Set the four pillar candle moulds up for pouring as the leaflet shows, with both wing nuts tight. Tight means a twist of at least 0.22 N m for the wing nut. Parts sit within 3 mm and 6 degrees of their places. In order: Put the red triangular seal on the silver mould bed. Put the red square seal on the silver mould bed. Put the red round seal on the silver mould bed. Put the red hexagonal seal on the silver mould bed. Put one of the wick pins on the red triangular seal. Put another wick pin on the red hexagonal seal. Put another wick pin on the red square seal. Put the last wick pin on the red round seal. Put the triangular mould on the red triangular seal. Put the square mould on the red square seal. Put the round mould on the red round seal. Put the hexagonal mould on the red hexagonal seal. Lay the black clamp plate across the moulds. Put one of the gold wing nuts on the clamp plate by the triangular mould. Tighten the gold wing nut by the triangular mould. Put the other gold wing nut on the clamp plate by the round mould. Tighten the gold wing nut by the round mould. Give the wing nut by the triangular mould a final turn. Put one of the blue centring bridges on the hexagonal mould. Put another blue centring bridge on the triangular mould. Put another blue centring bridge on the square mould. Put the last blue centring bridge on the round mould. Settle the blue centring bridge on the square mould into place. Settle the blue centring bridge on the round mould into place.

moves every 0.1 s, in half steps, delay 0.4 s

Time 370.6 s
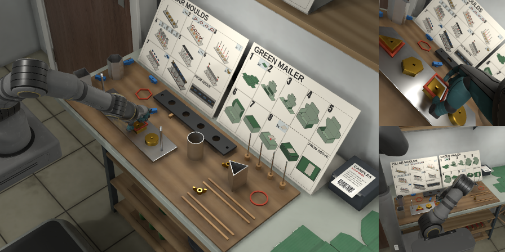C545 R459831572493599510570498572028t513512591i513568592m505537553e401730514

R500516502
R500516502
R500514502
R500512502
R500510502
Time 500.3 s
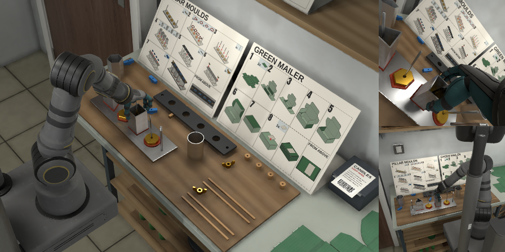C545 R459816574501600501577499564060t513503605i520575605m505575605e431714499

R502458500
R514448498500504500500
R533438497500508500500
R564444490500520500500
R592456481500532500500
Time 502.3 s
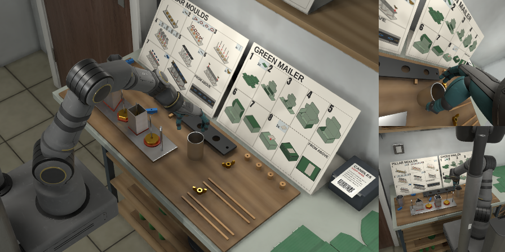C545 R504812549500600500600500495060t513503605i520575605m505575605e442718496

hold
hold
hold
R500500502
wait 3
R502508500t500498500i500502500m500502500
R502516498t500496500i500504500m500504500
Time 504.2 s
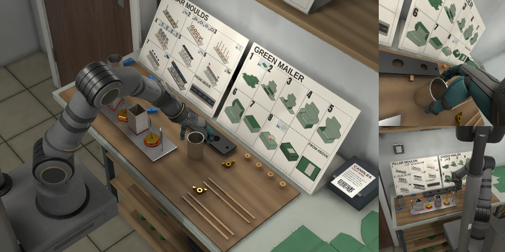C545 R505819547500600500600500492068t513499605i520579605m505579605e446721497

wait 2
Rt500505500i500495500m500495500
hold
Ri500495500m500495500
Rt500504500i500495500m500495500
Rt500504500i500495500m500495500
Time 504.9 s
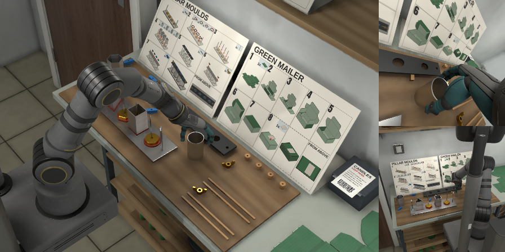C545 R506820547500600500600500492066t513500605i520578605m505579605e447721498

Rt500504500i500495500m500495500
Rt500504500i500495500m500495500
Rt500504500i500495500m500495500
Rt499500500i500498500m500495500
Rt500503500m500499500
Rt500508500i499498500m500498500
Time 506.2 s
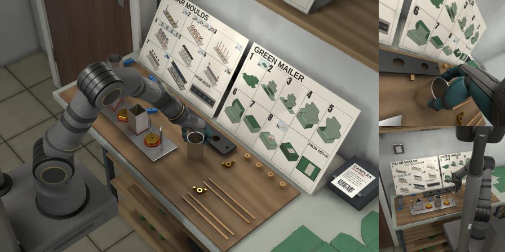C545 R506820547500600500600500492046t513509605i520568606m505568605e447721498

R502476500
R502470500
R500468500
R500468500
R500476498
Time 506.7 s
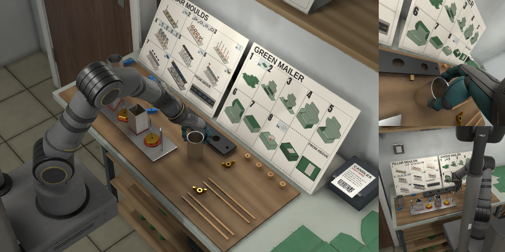C545 R505819547500600500600500492046t513509605i521567605m505567605e446720497

hold
R502492500
hold
hold
hold
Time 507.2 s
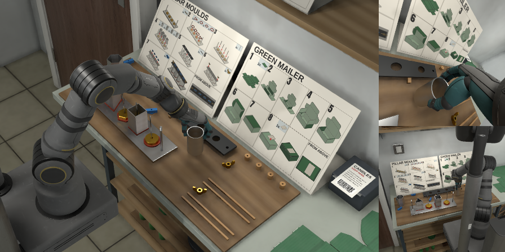C545 R505813547500600500600500492046t513509605i521567605m505567605e443718496

R492480509500502500500
R485456518
R472426532500506500500
R461404540498508500500
R450386544498512500500
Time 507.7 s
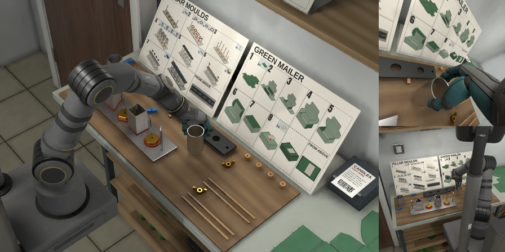C545 R505812547500600500600500492046t513509605i521567605m505567605e442718496

R442376545500514502500
R437372540500516502500
R427376535500518502500
R408400527498522502500
R389436520498524502500
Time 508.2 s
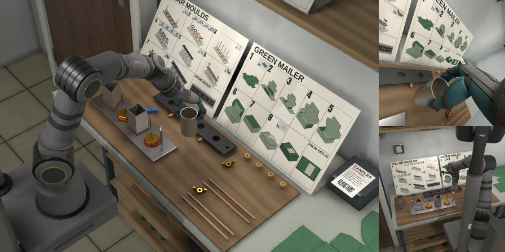C545 R498794554501600500599499486046t513509605i521567605m505567605e433714496

R385494507498524502500
R395548497500520502500
R428596492
R459624493e546512518
R485634495
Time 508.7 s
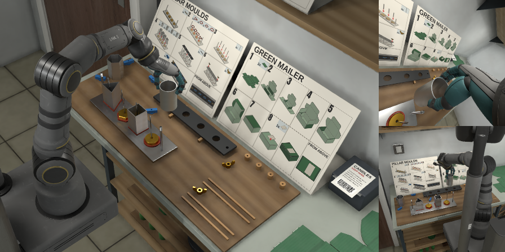C545 R480777560500600499596500472046t513509605i521567605m505567605e422711496

R494628497500502500500
R498606500
R498582500500500500500
R500552498
hold
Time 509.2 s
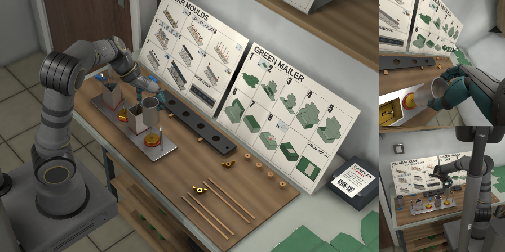C545 R471799559499600499594500467046t513509605i521567605m505567605e429714499

hold
hold
hold
hold
R500502500
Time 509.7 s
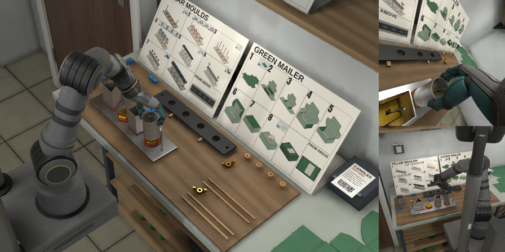C545 R470810559500600499594500467046t513509605i521567605m505567605e436717503

R502506500
R502510500
R502512500
R502512498
R502512498
R502510498
R500512500
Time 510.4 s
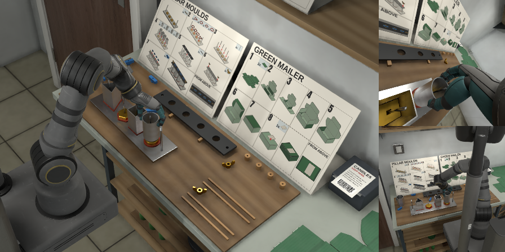C545 R470811559499600499594500467046t513509605i521567605m505567605e437717504

R500512500
R500512500
R502512500
R502510498
R502508498
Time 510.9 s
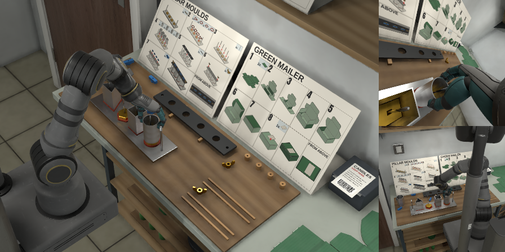C545 R470814559499600499594500467046t513509605i521567605m505567605e438718505

hold
hold
hold
hold
Rt500510499i499495500m500495499
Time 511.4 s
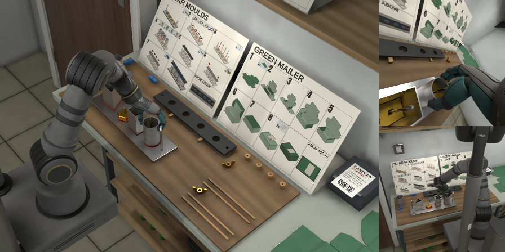C545 R471816559499600499594500467046t513509605i521567605m505567605e439719506

Rt500504500i499498500m500498500
Rt500499500i500501500m500501500
R500500500t500499500
Rt500499500i500502500m500502500
Rt500498500i500502500m500502500
Rt500496500i500505500m500505500
Rt500492500i500509500m500509500
Rt500494500
Rt500497500
hold
R502496498
R502492498
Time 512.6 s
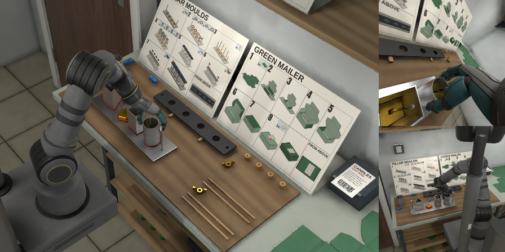C545 R470816559499600499594500467064t513500605i521577606m505577606e439719506

R502484498
R500476500
R500466500
R500458502
R492450511500494500500
R481442527500486500500
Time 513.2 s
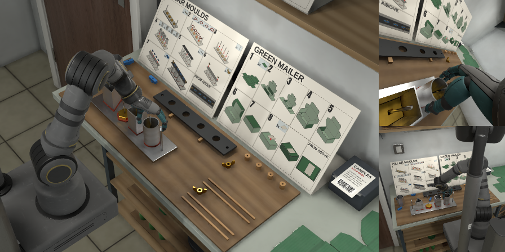C545 R471815559499600499594500467066t513500605i521578605m505578606e438718505

R461446554500468500500
R442454580500452500500e487498504
R433470598500436500500e500504512
R430482606500426500500e511510520
R434490607502422500500
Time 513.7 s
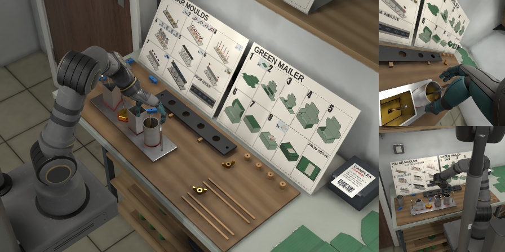C545 R469806561500600499596500471066t513500605i521578605m505578606e432715502

R438494605502420502500
R443496602502418502500
R447498601502418500500
R453500598502418500500
R455500598502418500500e540532531
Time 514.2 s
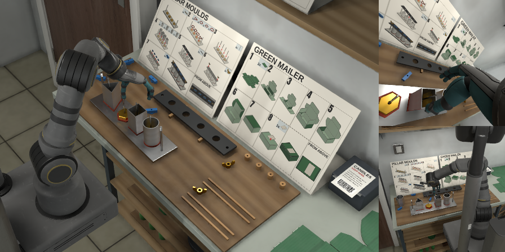C545 R456801580500600499599500514066t513500605i521578605m505578606e434717506

R459500599502418500500e547540534
R461500601502418500500
R465506604502418500500
R466514608502418500500
R469526614502418502500
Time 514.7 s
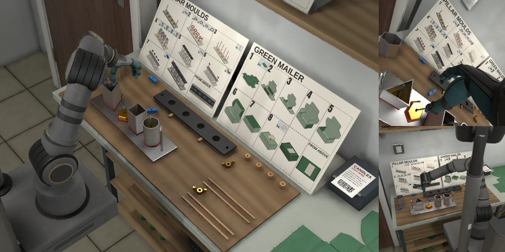C545 R446801600500600498577501564066t513500605i521578605m505578606e440722512

R468536620502418502500
R472546623504424503500
R476550620504430501500
R483548605504444501500
R488542583502458500500
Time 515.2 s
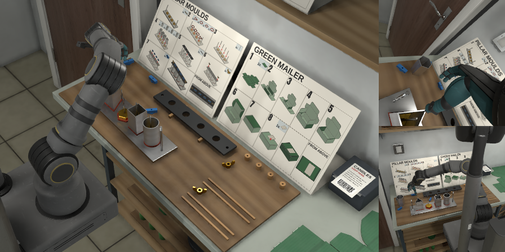C545 R438803621500600498531501595066t513500605i521578605m505578606e450737524

R493530554502474500500
hold
hold
hold
hold
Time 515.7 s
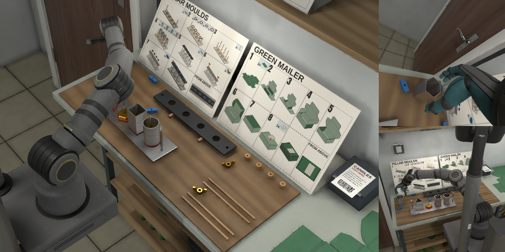C545 R434811643500600499491501600066t513500605i521578605m505578606e446759540

hold
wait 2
R502498498
R503498496
hold
hold
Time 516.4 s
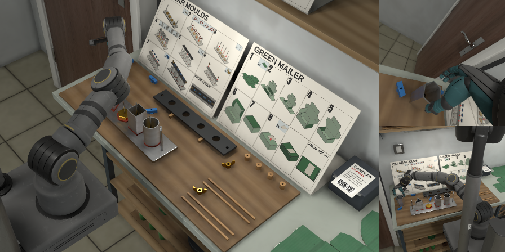C545 R434812645500600500487500599066t513500605i521578605m505578606e445761541

hold
R502506498
R500514498500502500500
R500524498
R500530498
R502528500
R502524500
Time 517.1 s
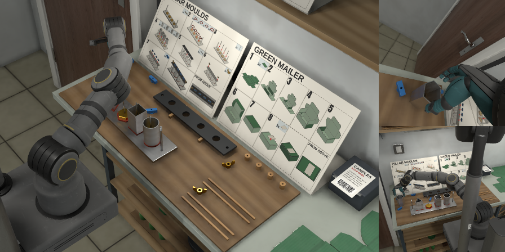C545 R434813645500600500487500599066t513500605i521578605m505578606e446761541

R502518498
R500514498
R500510498
hold
hold
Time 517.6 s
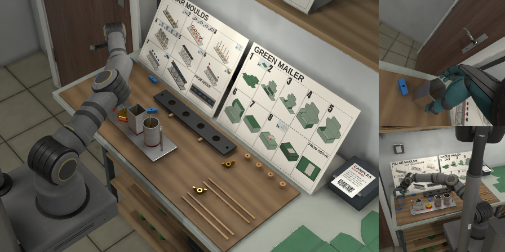C545 R434819645500600500488500599066t513500605i521578605m505578606e446763541

R502500498
hold
hold
Rt500505500i499495500m500495500
hold
hold
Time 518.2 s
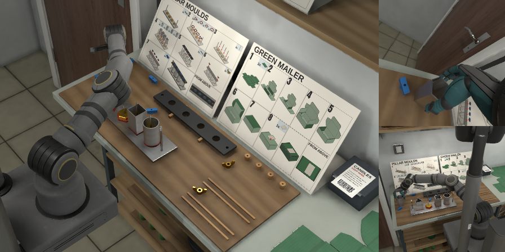C545 R434820645500600500488500599066t513500605i521578605m505578606e446763541

Rt500504500i500495500m500495500
Rt500504500m500495500
Rt500504500i500495500m500495500
Rt500504500i500495500m500495500
Rt500504500i500495500m500495500
Rt500501500i501500500m500499500
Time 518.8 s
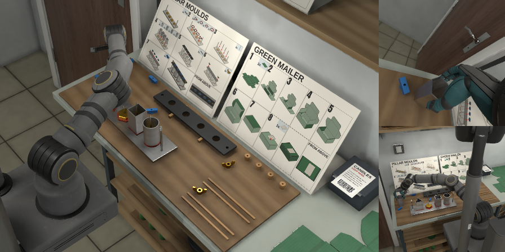C545 R434820645500600500488500599052t513506605i520571605m505571606e446763541

Rt500505500i500499500m500498499
Rt500510500i500497500m500497499
Rt500512499i499495500m500495499
hold
Rt501511499i499494499m500494499
R500496498
R500494498
R500488498e504504499
R502482498e502500498
R502476498
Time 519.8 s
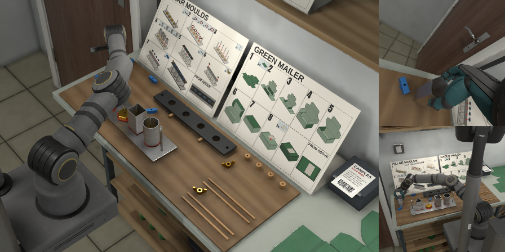C545 R434820645500600500488500599046t513509605i520568605m505568605e446763541

R502470498
R500466498
R500466498
R500472498
hold
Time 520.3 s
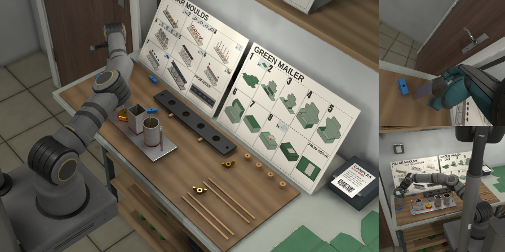C545 R434817645500600500488500599046t513509605i520568605m505568605e446763541

hold
hold
hold
hold
R505482485500502500500
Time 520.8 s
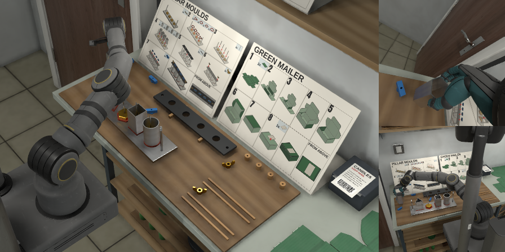C545 R434813645500600500488500599046t513509605i520568605m505568605e446761541

R509462467500506500500
R515438446500510500500
R518422426500514500500e544420432
R521410412500520500500e540410417
R522402402498524500500
R523400394498526500500
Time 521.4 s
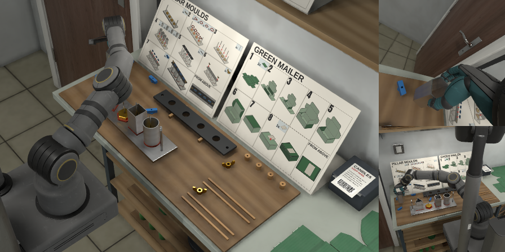C545 R435808641500600500490500600046t513509605i520568605m505568605e449756537

R524402390498528500500
R525412383498532500500
R526422377498534500500e481414381
R527438371498536500500e472422376
R530458369496534499500e466434377
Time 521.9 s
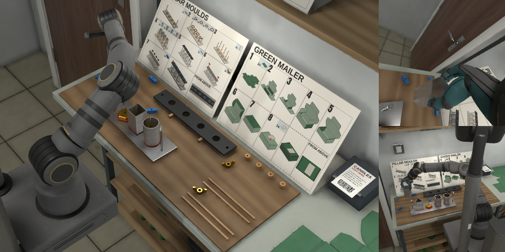C545 R439790623500600501505499600046t513509605i520568605m505568605e454737519

R529500375496530499500e464448387
R525544387496526499500e467464407
R518588418
R512616451
R506626477t499511499
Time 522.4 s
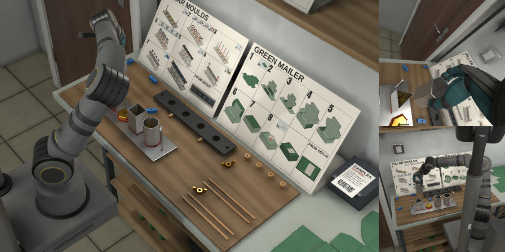C545 R444779599501600500528499596046t513509605i520568605m505568605e449722495

R502620490
R501600494
R501576496e498504538
R500546498
hold
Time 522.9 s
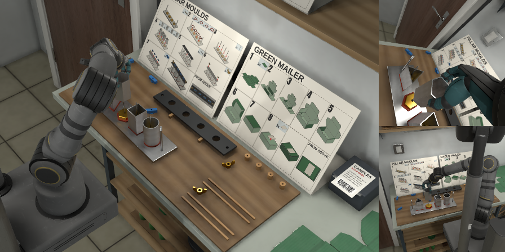C545 R446799588501600499535501594046t513509605i520567605m505568605e444719492

hold
R500502498
hold
hold
R502500500500502500500t501511499i500495500
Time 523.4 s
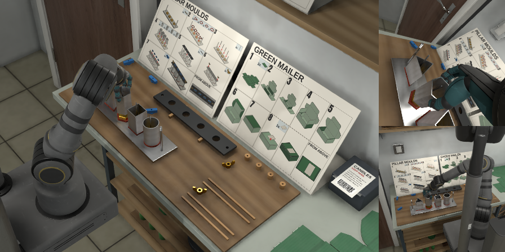C545 R446809588501600499534501594046t512509605i520567605m505568605e444719497

R502504500
R504508501500504500500
R504512501
R502512500
R502512500500502500500
R502512500
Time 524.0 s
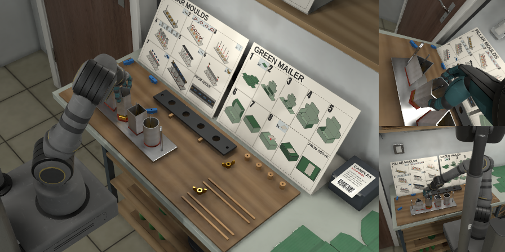C545 R446810588501600499535501594046t513509605i520568605m505568605e444719498

R502512500
R502512498
R500512498
R500512498
R502512500
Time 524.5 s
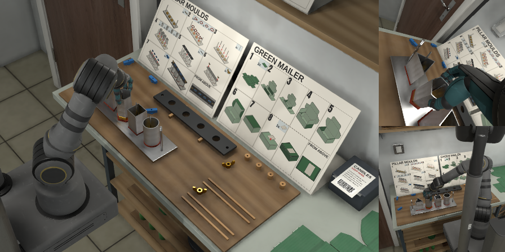C545 R447813588501600499537501593046t513509605i520568606m506568605e444720500

R502510500t502511499
R502510500
hold
hold
hold
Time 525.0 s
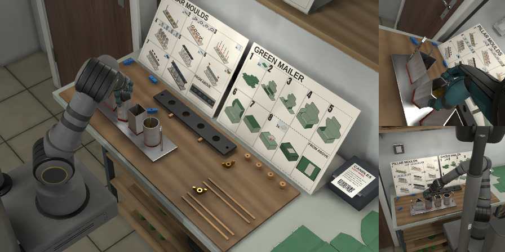C545 R447815588501600499537501593046t513509605i520568606m506568605e445721501

hold
Rt500508499i500496499m500496499
Rt500503500i500499500m500499500
Rt500499500i500501500m500501500
Rt500499500i500502500m500502500
Rt500498500i500502500m500502500
Rt500498500i500503500m500503500
Rt500495500i500506500m500506500
Rt500490500i500511500m500511500
Rt499489500i500512500m500512500
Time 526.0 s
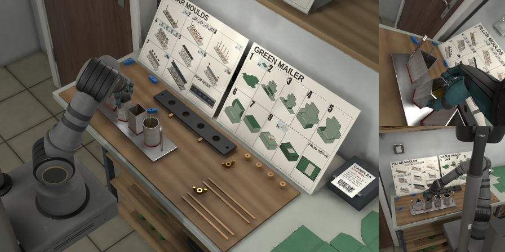C545 R447816588501600499537501593050t513507605i520570605m506570605e445721502

hold
hold
hold
hold
R500496498
R500492498
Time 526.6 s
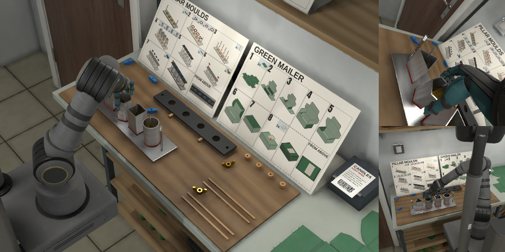C545 R447816588501600499537501593076t512495605i520584605m506583605e445721502

R502482500
R502474500
R502464500
R504458501
R524458504500504500500
R549462510500508500500
